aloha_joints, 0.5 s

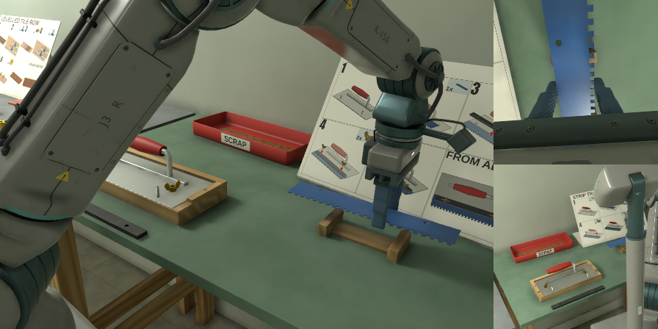R joints 45 32 30 90 -18 63 -106, 554 -223 63, 0 0 -100, -100 -9 0, 50. Torso joints 381. Base. Camera -32 -436 396, 69 60 -40, 66 -75 1
[0.794, 0.562, 0.528, 1.572, -0.308, 1.092, -1.853, 0.46, 0.381, 0.000, 0.000, 0.000]

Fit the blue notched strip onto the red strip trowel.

[0.614, 0.469, 0.287, 1.632, -0.149, 1.063, -1.948, 0.37, 0.381, 0.000, 0.000, 0.000]
